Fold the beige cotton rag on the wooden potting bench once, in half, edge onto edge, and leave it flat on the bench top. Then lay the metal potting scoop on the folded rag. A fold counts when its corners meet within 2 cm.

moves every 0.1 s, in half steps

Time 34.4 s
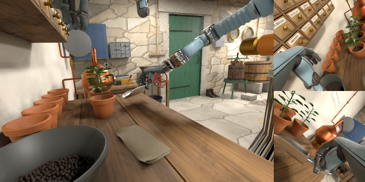C513 R511538448484598513425479562012t516574626i526601628m506604628r489605622l472597606e605472458 L488480317500600500590500457108t516477626i525345627m506345627r489344622l472344603e560477252

R500498476500490502500
R500500449500480502500
R501500427500474502500e498502498
R500498413499470504500e494502497
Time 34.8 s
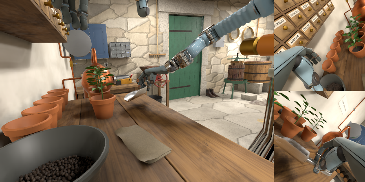C513 R511538435481598511416478549012t516574626i526601628m506604628r489605622l472597606e605472458 L488480317500600500590500457108t516477626i525345627m506345627r489344622l472344603e560477252

R498498409499466504500e493504495
R501500405499464504500e493504493
R501498405499466504500e489504490
R499500407499466504500e486508488
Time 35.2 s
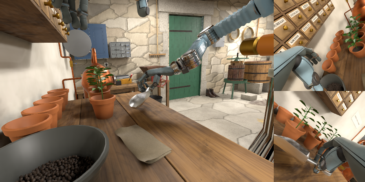C513 R510538414476597506406475525012t516574626i526601628m506604628r489605622l472597606e603473456 L488480317500600500590500457108t516477626i525345627m506345627r489344622l472344603e560477252

R495500404497466504500e482508483
R491498405498468502500e477506480
R486498409500468502500e473504478
R484502412499466504500e472502475
